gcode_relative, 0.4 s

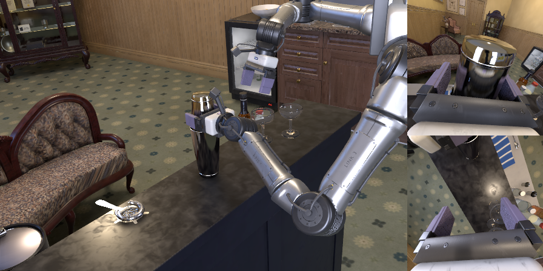R 461 -48 263, 24 28 -93, 75 -66 0, 94. L 597 103 218, 87 -50 0, -50 -87 0, 90. Base. Camera 136 1213 734, 35 -83 -44, -94 -34 -9

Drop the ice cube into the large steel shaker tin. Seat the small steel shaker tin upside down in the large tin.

T2 G91 G1 X-4.9 Y2.4 Z0.7 A0.0 B0.0 C0.0 S93.7
